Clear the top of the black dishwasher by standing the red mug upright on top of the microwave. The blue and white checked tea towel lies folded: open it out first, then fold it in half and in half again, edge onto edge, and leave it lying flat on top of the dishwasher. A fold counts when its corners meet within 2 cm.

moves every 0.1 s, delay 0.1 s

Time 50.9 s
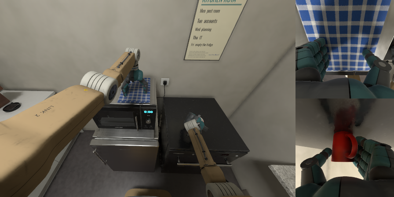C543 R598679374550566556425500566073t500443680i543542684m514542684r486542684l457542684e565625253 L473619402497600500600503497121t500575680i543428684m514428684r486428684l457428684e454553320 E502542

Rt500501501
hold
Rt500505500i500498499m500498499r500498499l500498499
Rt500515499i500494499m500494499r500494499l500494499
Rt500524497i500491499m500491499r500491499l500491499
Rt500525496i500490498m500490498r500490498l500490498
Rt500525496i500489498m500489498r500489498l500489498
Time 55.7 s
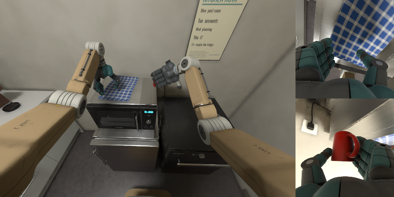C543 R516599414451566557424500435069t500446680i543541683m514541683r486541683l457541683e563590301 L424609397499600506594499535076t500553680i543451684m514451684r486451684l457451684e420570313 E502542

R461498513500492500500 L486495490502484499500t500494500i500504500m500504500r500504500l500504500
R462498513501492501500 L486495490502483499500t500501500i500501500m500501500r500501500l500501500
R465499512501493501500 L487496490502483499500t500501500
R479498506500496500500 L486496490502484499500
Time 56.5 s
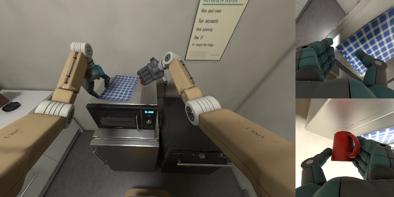C543 R493599423443567548436500423069t500446680i543541683m514541683r486541683l457541683e551573311 L412607391498599512568493573069t500549680i543454683m514454683r486454683l457454683e410577307 E502542

hold
R501505497 L500504502497500500500t500503500i500497500m500497500r500497500l500497500
R500511496 L499510504495500499500t500506500i500495500m500495500r500495500l500495500
R501514496 L500513505494500499500
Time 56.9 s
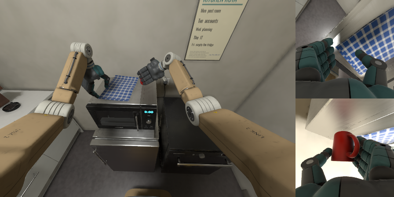C543 R493600424442566548436500423069t500446680i543541683m514541683r486541683l457541683e550574311 L412608392498599511568494573070t500549680i543453683m514453683r486453683l457453683e410576308 E502542

R501510496 L501512504494500499500
R502506496 L501510503496500499500
R502503495 L501508501498500500500
R501502495 L501506498499500500500
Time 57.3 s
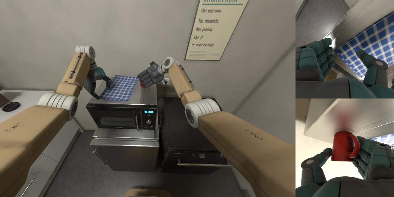C543 R493606423442566548436500423069t500446680i543541683m514541683r486541683l457541683e550576309 L412614394500600501568499574079t500554680i543449683m514449683r486449683l457449683e414570311 E502542

R501503495 L501504497
L501504497
L502504498
L502504498
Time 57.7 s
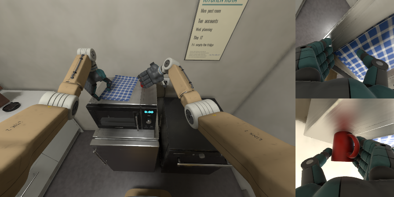C543 R493607424442565549436501423069t500446680i543541683m514541683r486541683l457541683e550576310 L411618395500600500568500574079t500554680i543449683m514449683r486449683l457449683e415569312 E502542

L502503497
hold
L501501497
L501501497499500501500
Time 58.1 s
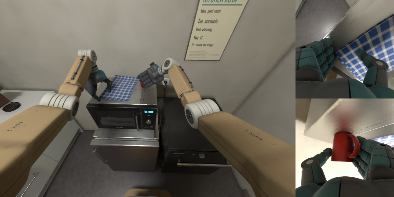C543 R493607424442565549436501423069t500446680i543541683m514541683r486541683l457541683e550576310 L411619395500600501568499574079t500554680i543449683m514449683r486449683l457449683e415570312 E502542

Lt500501501
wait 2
Rt500512499i500495499m500494499r500495499l500495499 Lt500498500i500501500m500501500r500501500l500501500
R502501496t500501500i500501500m500501500r500501500l500501500 L502500497t500495500i500502500m500502500r500502500l500502500
R502500496t500499500 Lt500499500i500501500m500501500r500501500l500501500
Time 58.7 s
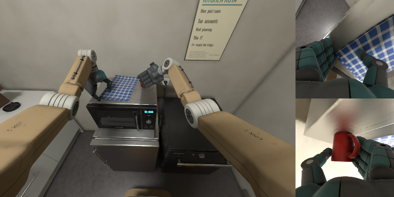C543 R493607424442565549436501423069t500445680i543541683m514541683r486541683l457541683e550576310 L411619396500600501568499573079t500554680i543449683m514449683r486449683l457449683e415570313 E502542

Rt500499500i500502500m500502500r500502500l500502500 Lt500494500i500503500m500503500r500503500l500503500
Rt500498500i500502500m500502500r500502500l500502500 Lt500498500
Rt500497500i500502500m500502500r500502500l500502500 Lt500496500i500502500m500502500r500502500l500502500
Rt500491500i500512500m500512500r500513500l500512500 Lt500491499i500503500m500503500r500503500l500503500
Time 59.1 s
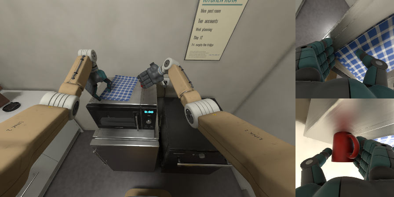C543 R493607424442566548436500423074t500443680i543543683m514543683r486543683l457543683e550576310 L412619396500600501568499573074t500551680i543451683m514451683r486451683l457451683e415570312 E502542

Rt500486500i500517500m500517500r500521500l500517500 Lt500497500
Rt500483500i500521500m500521500r500523499l500521500 Lt500497500
Rt500482501i500520500m500520500r500520500l500520500 Lt500494500i500504500m500504500r500504500l500504500
Rt500481500i500517500m500517500r500517500l500517500 Lt500489499i500505500m500505500r500505500l500505500
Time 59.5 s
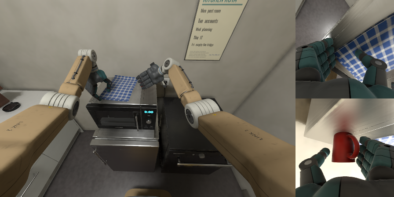C543 R493607424442566548436500423101t500433680i543560684m514560684r486560684l457560684e550576310 L411619396500600501568499573069t500548680i543454683m514454683r486454683l457454683e415570312 E502542

Rt500487501i500514500m500514500r500514500l500514500 Lt500486498i500506499m500506499r500506499l500506499
Rt500490500i500510500m500510500r500510500l500510500 Lt500485498i500507499m500507499r500507499l500507499
Rt500496500 Li500507499m500507499r500507499l500507499
Rt500500499 L501500496499500501500t500493500
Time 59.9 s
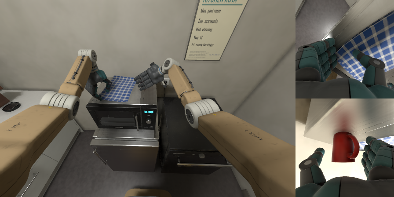C543 R493607424442566548436500423137t500415681i543579684m514579684r486579684l457579684e550576310 L411619395500600501568499573053t500538679i543460683m514460683r486460683l457460683e415570312 E502542

Lt500497500i500504500m500504500r500504500l500504500
Lt500500501
R501496496t500501500
R505486493 Lt500502502i500500501m500500501r500500501l500500501
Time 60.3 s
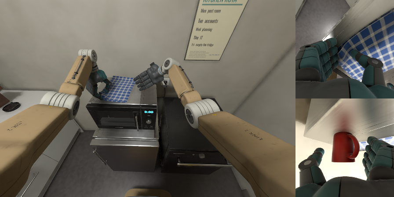C543 R493607424442566548436500423140t500415680i543581684m514581684r486581684l457581684e550576310 L411619395500600500568500573042t500533678i543465682m514465682r486465682l457465682e415569312 E502542

R510474490 Lt500504502i500500501m500500501r500500501l500500501
R513467488 Lt500501501i500499501m500499501r500499501l500499501
R516467486 Lt500497500i500501500m500501500r500501500l500501500
R523470484500501500500 Lt500493499i500503500m500503500r500503500l500503500
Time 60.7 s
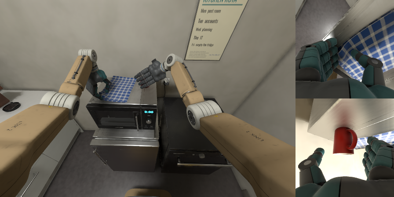C543 R496599421442566548436500423140t500416680i543581684m514581684r486581684l457581684e553577309 L411619395500600500568500573043t500534679i543465683m514465683r486465683l457465683e415569313 E502542

R530474480500502501500 L501501496t500489498i500505499m500505499r500505499l500505499
R537480477501502502500 Lt500486497i500507499m500507499r500507499l500507499
R542484475501502502500 Lt500486496i500507498m500507498r500507498l500507498
R544487475501503501500 Lt500489497i500506499m500506499r500506499l500506499
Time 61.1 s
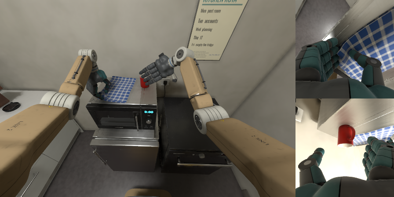C543 R508588413443565551434500425140t500416680i543581684m514581684r486581684l457581684e561583306 L411619395500600500568500573032t500527678i543469683m514469683r486469683l457469683e415569312 E502542

R543487475501503501500 Li500505499m500505499r500505499l500505499
R544488475501503502500 Lt500496500
R541489477501503502500 Lt500499501i500502500m500502500r500502500l500502500
R527493485 Lt500501502i500501501m500501501r500501501l500501501
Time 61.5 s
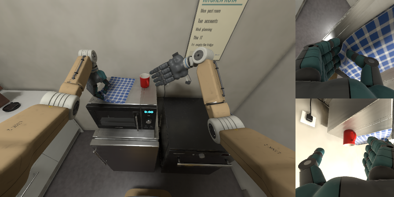C543 R526583404444562555430500429140t500416680i543581684m514581684r486581684l457581684e576590300 L411619395500600500568501573017t500518676i543475682m514475682r486475682l457475682e415569313 E502542

R510496493 Lt500503502i500500501m500500501r500500501l500500501
R501498499 Lt500504502
hold
Lt500505503
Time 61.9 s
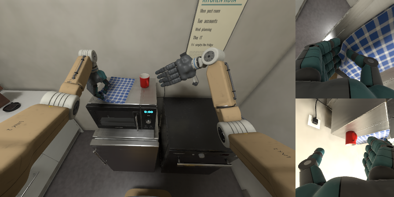C543 R532582401445562556429500430140t500416680i543581684m514581684r486581684l457581684e583590298 L411619395499600500568501573017t500519677i543476682m514476682r486476682l457476682e415569313 E502542

Li500499501m500499501r500499501l500499501
Lt500505502
hold
hold
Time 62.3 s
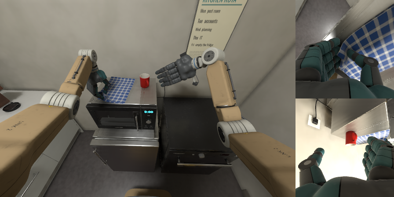C543 R532582401445562556429500430140t500416680i543581684m514581684r486581684l457581684e583590298 L411619396499600500568501573021t500521679i543474683m514474683r486474683l457474683e415569313 E502542

L501497497i500501500m500501500r500501500l500501500
L501494497
L501490497
R501498497 L501488497t500502501
L501488497t500506501i500499500m500499500r500499500l500499500
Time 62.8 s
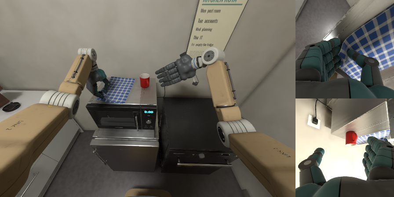C543 R532582400445562556429500430140t500416680i543581684m514581684r486581684l457581684e583590297 L411617395499600500568501573022t500524679i543475683m514475683r486475683l457475683e415569313 E502542

L501490496
L501493497
Li500499500m500499500r500499500l500499500
hold
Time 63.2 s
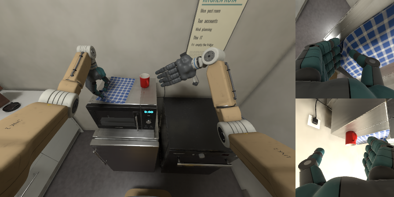C543 R532582400445562556429500430140t500416680i543581684m514581684r486581684l457581684e583590297 L411614395499600500568501573028t500528680i543474683m514474683r486474683l457474683e415567313 E502542

L501498497
Lt500498500i500503500m500503500r500503500l500503500
Lt500496500i500505500m500505500r500505500l500505500
hold
Lt500496500i500505500m500505500r500505500l500505500
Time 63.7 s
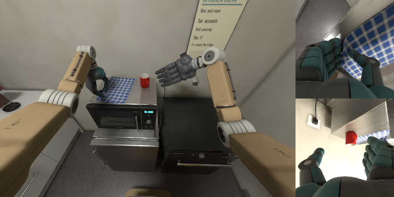C543 R532582400445562556429500430140t500416680i543581684m514581684r486581684l457581684e583590297 L411614395499600500568501573024t500527680i543477683m514477683r486477683l457477683e415567313 E502542

Lt500496500i500505500m500505500r500505500l500505500
Lt500496500i500505500m500505500r500505500l500505500
Lt500496500i500505500m500505500r500505500l500505500
Lt500496500i500505500m500505500r500505500l500505500
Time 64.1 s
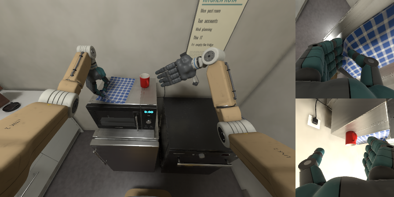C543 R532582400445562556429500430140t500416680i543581684m514581684r486581684l457581684e583590297 L411614395499600500568501573014t500523680i543483683m514483683r486483683l457483683e415567313 E502542

Lt500496500i500505500m500505500r500505500l500505500
Lt500496500i500505500m500505500r500505500l500505500
Lt500496500i500505500m500505500r500505500l500505500
Lt500496500i500505500m500505500r500505500l500505500
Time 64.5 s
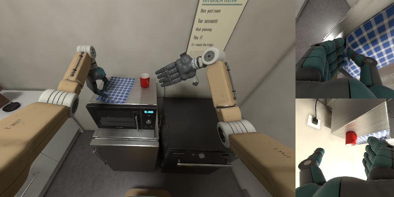C543 R532582400445562556429500430140t500416680i543581684m514581684r486581684l457581684e583590297 L411614395499600500568501573005t500519680i543488684m514488684r486488684l457488684e415567313 E502542

Lt500496500i500505500m500505500r500505500l500505500
Lt500496500i500505500m500505500r500505500l500505500
Lt500495500i500505500m500505500r500505500l500505500
Lt500499500i500501500m500501500r500501500l500501500
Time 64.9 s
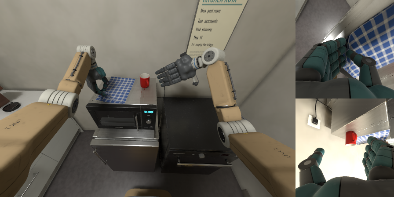C543 R532582400445562556429500430140t500416680i543581684m514581684r486581684l457581684e583590297 L411614395499600500568501573000t500517681i543493684m514493684r486493684l457493684e415567313 E502542

Lt500490496i500505498m500505498r500505498l500505498
Lt500482492i500509496m500509496r500509496l500509496
Lt500476489i500511495m500511495r500511495l500511495
hold
L501497497
L504492496502501500500t500477489
L506487496505502500500
L507485495506502500500
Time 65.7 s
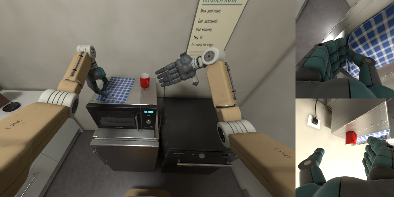C543 R532582400445562556429500430140t500416680i543581684m514581684r486581684l457581684e583590297 L412613395499600501568500573000t500516681i543494684m514494684r486494684l457494684e414568313 E502542

L507485495505502500500
L507485496505503500500
L507485497505503499500
L507485496505503499500
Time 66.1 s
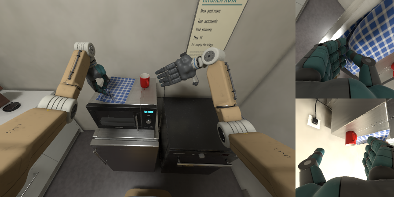C543 R532582400445562556429500430140t500416680i543581684m514581684r486581684l457581684e583590297 L414607395499600509571494570000t500516681i543494684m514494684r486494684l457494684e412573310 E502542

L507485496505503500500
L507485496505502500500
L507486496505502499500
L505491497
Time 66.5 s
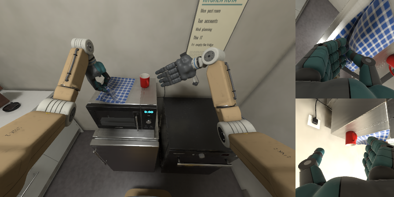C543 R532582400445562556429500430140t500416680i543581684m514581684r486581684l457581684e583590297 L417601394500599517574489567000t500516681i543494684m514494684r486494684l457494684e410575309 E502542

L502495498501501500500
hold
hold
hold
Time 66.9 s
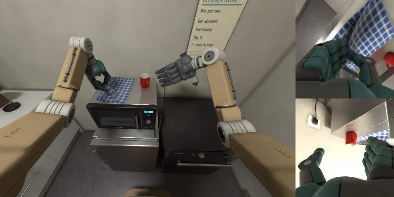C543 R532582400445562556429500430140t500416680i543581684m514581684r486581684l457581684e583590297 L418599394500598520575487565000t500516681i543494684m514494684r486494684l457494684e410576308 E502542

hold
L502498498
hold
L502498498
hold
